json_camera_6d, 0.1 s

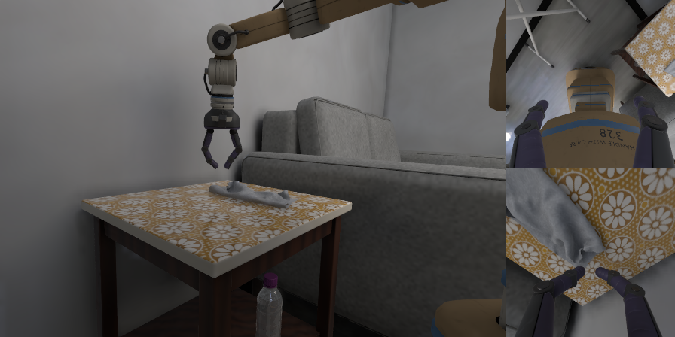R -87 -13 739, -5 96 28, -100 -2 -9, 15, tips 0 -16 146, 0 15 146. L 101 -276 85, -3 99 11, -9 -12 99, 126, tips 0 75 146, 0 -74 147. Camera 650, 3 -99 -11
{"right": {"position": [-0.087, -0.013, 0.739], "rotation": [0.083, 0.281, -0.956, -0.995, -0.023, -0.093], "gripper": 0.015, "thumb": [0.000, -0.016, 0.146], "index": [0.000, 0.015, 0.146]}, "left": {"position": [0.101, -0.276, 0.085], "rotation": [-0.996, -0.020, -0.092, -0.089, -0.115, 0.989], "gripper": 0.126, "thumb": [0.000, 0.075, 0.146], "index": [0.000, -0.074, 0.147]}}

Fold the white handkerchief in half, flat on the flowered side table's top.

{"right": {"position": [-0.075, -0.002, 0.746], "rotation": [0.171, 0.302, -0.938, -0.985, 0.028, -0.171], "gripper": 0.028, "thumb": [0.000, -0.022, 0.146], "index": [0.000, 0.022, 0.146]}, "left": {"position": [0.101, -0.276, 0.085], "rotation": [-0.996, -0.020, -0.092, -0.089, -0.115, 0.989], "gripper": 0.126, "thumb": [0.000, 0.075, 0.146], "index": [0.000, -0.074, 0.147]}}
